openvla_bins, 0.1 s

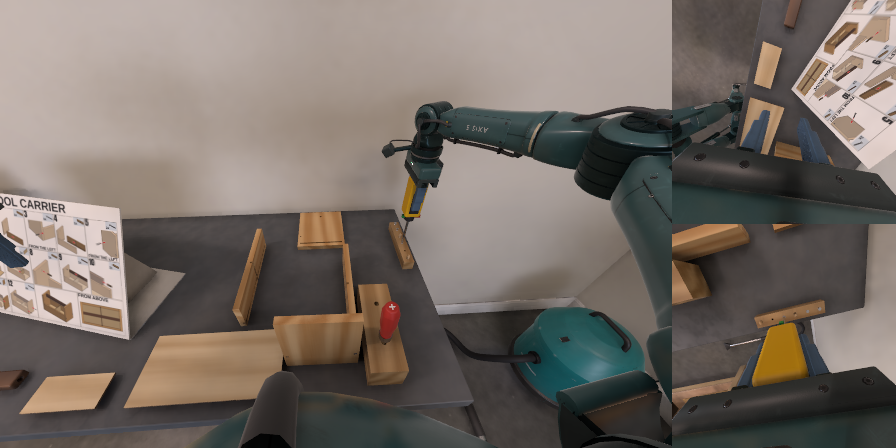R 205 -62 634, -1 76 65, -5 -65 76, 42. L -479 70 337, 0 77 64, -16 -63 76, 40. Base. Head -11 40. Camera 553, 0 -77 -64

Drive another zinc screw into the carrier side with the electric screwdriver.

128 127 127 128 128 128 74 128 128 128 128 128 128 92 128 128 128 128 128
